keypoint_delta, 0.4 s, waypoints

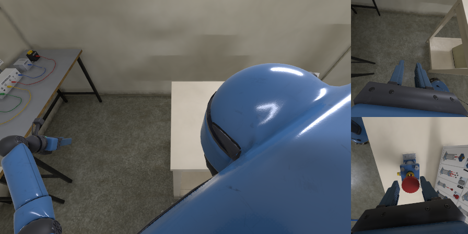R 530 652 520, 0 100 0, -10 0 99, 55. L -521 669 380, 9 82 56, 99 0 -16, 30. Base. Head -48 52. Camera 876, 0 79 62, 100 0 0

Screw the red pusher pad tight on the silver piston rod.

R500500499556499535444499466 L500500500 B500500500 E500500
